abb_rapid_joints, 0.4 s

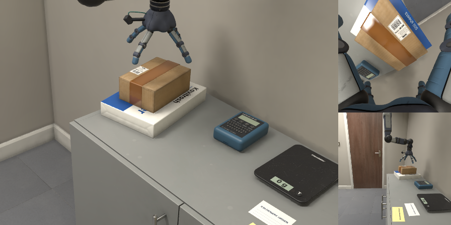R joints -96 -4 98 -2 -94 -3, -32 277 195, 0 0 -100, -19 98 0, 150, tips 0 -113 127, 114 0 129, 0 113 130, -114 0 129. Torso joints 676. Base. Camera 1007 -700 858, -60 60 -52, 69 73 5
MoveAbsJ [-96.2,-4.1,98.1,-1.5,-93.8,-3.3], vmax, fine, tool0;
g_MoveTo 150.1;
Set_thumb [0.0,-112.6,127.1];
Set_index [114.0,-0.2,128.9];
Set_middle [0.3,112.8,129.6];
Set_ring [-113.6,-0.2,129.1];
Set_torso [675.6];
Set_base [0.0,0.0,0.0];

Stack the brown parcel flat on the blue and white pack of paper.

MoveAbsJ [-96.2,-4.1,98.4,-1.3,-94.5,-3.5], vmax, fine, tool0;
Set_thumb [0.0,-113.3,126.9];
Set_index [113.9,-0.2,128.9];
Set_middle [0.3,114.3,128.7];
Set_ring [-113.5,-0.2,129.1];
Set_base [0.1,0.0,0.0];
